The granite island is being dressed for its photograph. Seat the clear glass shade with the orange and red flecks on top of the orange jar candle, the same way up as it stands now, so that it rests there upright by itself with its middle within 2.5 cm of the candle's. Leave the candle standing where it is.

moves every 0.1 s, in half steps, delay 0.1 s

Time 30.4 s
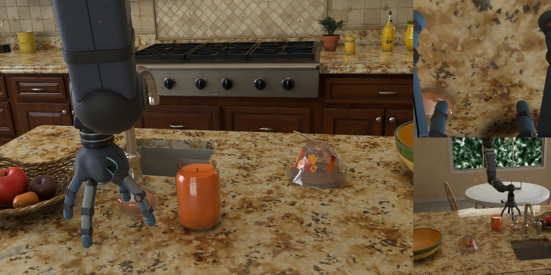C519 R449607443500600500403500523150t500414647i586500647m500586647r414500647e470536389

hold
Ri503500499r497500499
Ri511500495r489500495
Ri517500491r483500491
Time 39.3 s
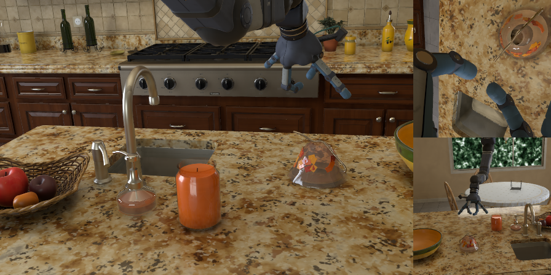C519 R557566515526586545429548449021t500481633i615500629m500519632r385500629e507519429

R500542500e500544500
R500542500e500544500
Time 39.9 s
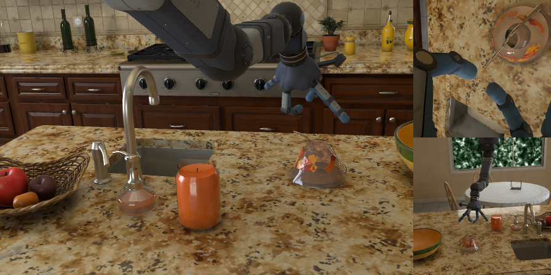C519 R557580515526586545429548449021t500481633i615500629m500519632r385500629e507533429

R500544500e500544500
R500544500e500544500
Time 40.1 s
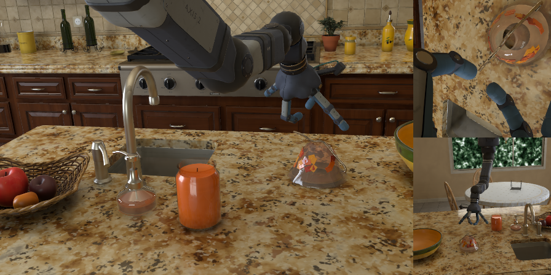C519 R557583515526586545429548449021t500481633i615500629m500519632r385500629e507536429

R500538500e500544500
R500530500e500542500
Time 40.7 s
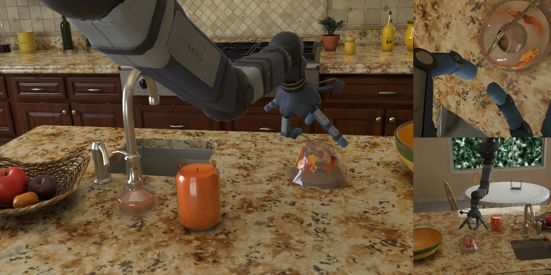C519 R557592515526586545429548449021t500481633i615500629m500519632r385500629e507546429

hold
R508520512500502500500
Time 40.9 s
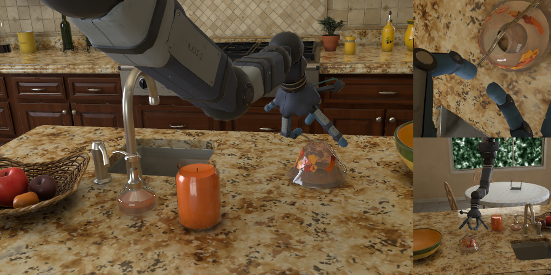C519 R557592515526586545429548449021t500481633i615500629m500519632r385500629e507546429

R514538520
R514536522
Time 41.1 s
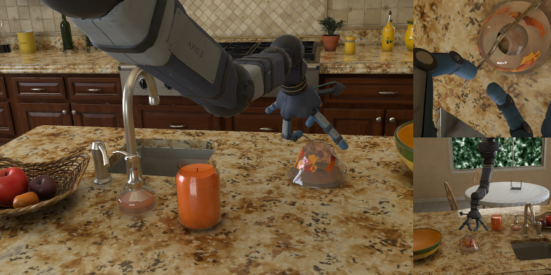C519 R559596517526586544429548449021t500481633i615500629m500519632r385500629e508543431

R510528514
R506516508
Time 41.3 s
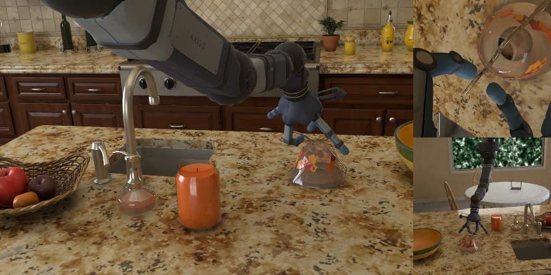C519 R560599519526586544429548449021t500481633i615500629m500519632r385500629e509539433

R502510504
hold
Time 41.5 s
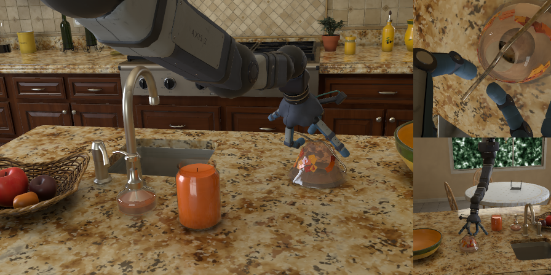C519 R560600519526586545429548449021t500481633i615500629m500519632r385500629e510537434

R500502502
hold
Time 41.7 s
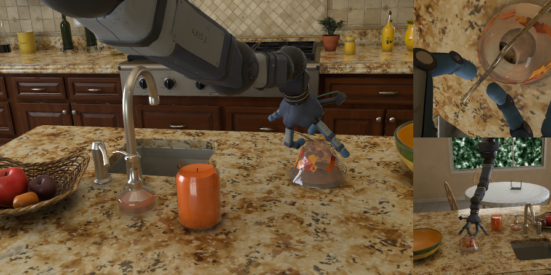C519 R560600519526586545429548449021t500481633i615500629m500519632r385500629e510537434

Rt500504500m500497500
Rt500505500m500495500
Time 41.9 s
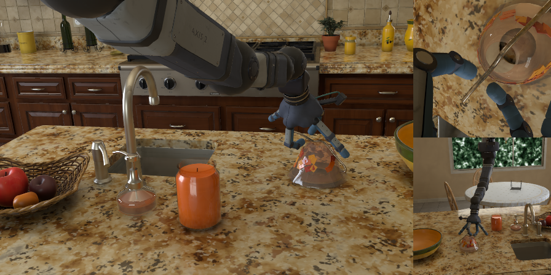C519 R560601519526586545429548449020t500482633i615500629m500518632r385500629e510537434

Rt500505500
Rt500505500m500495500
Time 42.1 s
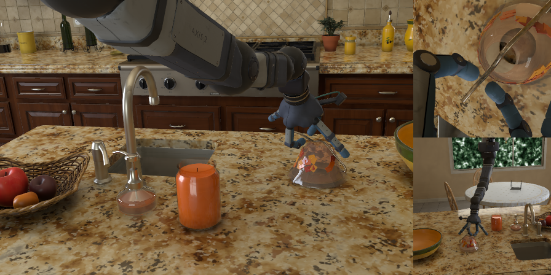C519 R560601519526586545429548449015t500485633i615500629m500516632r385500629e510537434

Rt500505500m500495500
Rt500505500m500495500
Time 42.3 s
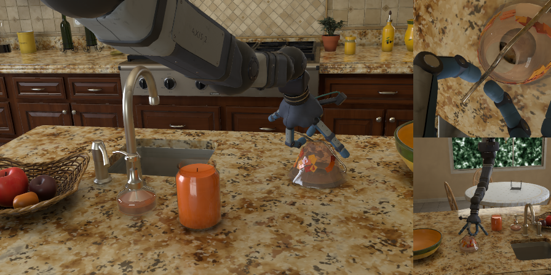C519 R560601519526586545429548449008t500489633i615500629m500513633r385500629e510537434

Rt500505500m500495500
Rt500501500m500495500
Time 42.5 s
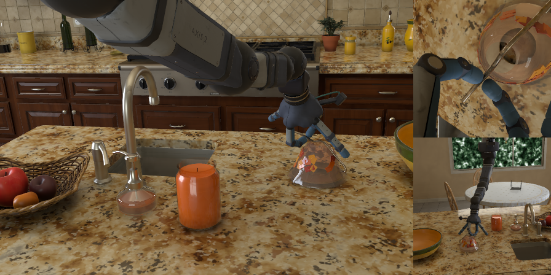C519 R560601519526585545429548449002t500491633i615500629m500510633r385500629e510537434

R500500500498500500500t500499500m500495500
Rt500505497i499500501m500494496r501500501
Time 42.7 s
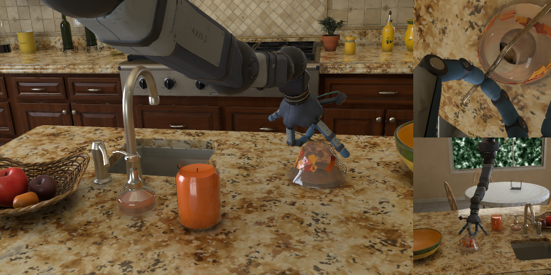C519 R560601519526586544429548449001t500491633i615500629m500508633r385500629e510536435

R500500500t500513490i495500504m500485486r505500504
Rt500519483i494500505m500477475r506500505
